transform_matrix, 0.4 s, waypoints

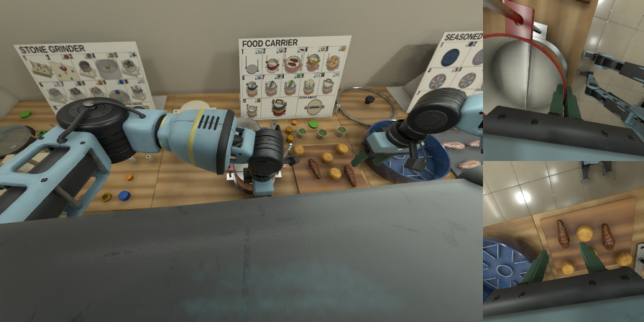R 359 -422 112, 0 0 -100, 4 100 0, 61. L 325 -74 68, 0 0 -100, -100 3 0, 4. Base. Head -6 60. Camera 151 -7 552, 49 -5 -87, -10 -99 0
right matrix: -0.999 0.036 0.001 0.359 0.036 0.999 -0.003 -0.422 -0.001 -0.003 -1.000 0.112; gripper: 0.061
left matrix: -0.034 -0.999 0.003 0.325 -0.999 0.034 0.005 -0.074 -0.005 -0.003 -1.000 0.068; gripper: 0.004
base: 0.000 0.000 0.000
head: -0.101 1.051

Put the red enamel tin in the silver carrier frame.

left matrix: -0.034 -0.999 0.007 0.324 -0.999 0.034 0.004 -0.075 -0.005 -0.007 -1.000 0.061; gripper: 0.000
head: -0.099 1.050
